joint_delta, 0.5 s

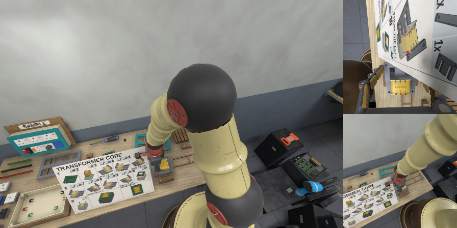R joints -26 17 8 134 17 19 98, 374 200 867, 0 10 -99, 100 5 0, 96. Torso joints 186. Base. Camera 52 177 1674, 64 -15 -75, -22 -97 0

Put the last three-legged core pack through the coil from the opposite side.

R488509490499410509605495 B500500500
